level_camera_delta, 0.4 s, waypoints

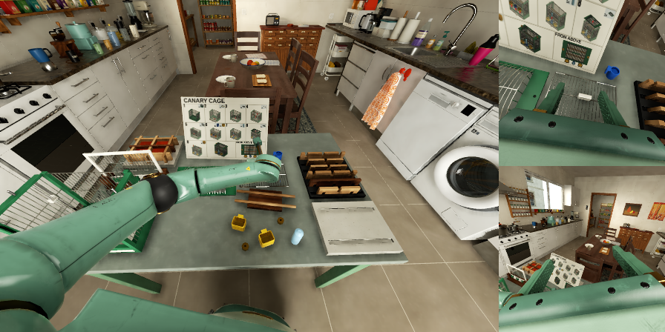R 257 -66 289, -44 7 90, 84 -32 44, 110. L 44 493 486, -3 64 77, 100 -1 5, 63. Base. Head 10 47. Camera 614, 0 73 69, 100 0 0

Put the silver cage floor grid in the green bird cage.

R499500500500500500500 L500500500 B528494489
